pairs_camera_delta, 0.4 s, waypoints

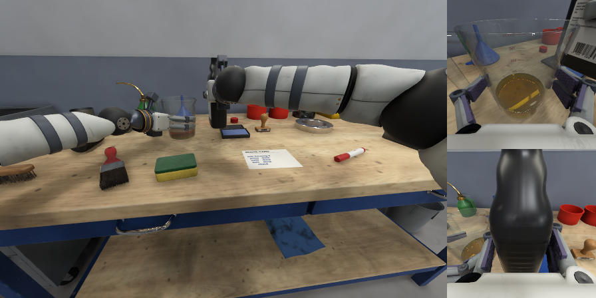R -23 -185 515, -18 -26 95, 98 -8 17, 56. L -163 -108 566, 43 -18 88, 89 21 -40, 114. Camera 225, 0 -89 -45

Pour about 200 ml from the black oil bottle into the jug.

R: position x=+13 y=+40 z=-76 rotation rx=-0.2 ry=+3.2 rz=+1.5 grip=-10 | L: position x=+0 y=+0 z=+0 rotation rx=-0.1 ry=+0.0 rz=-0.1 grip=-9
